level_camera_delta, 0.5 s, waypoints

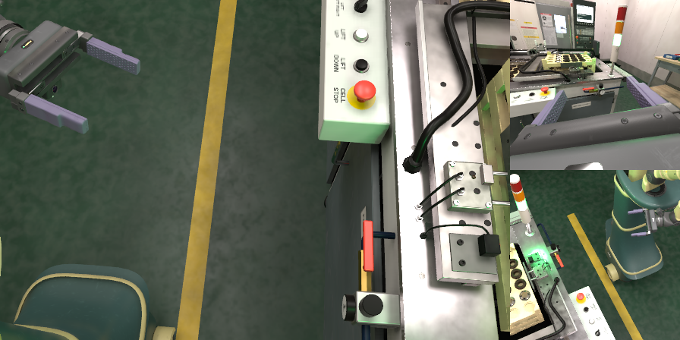R -181 521 330, 91 7 -40, -37 -29 -89, 110. Camera 1634, 1 92 40, 100 -1 0

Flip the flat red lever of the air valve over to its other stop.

R523513503502497511500
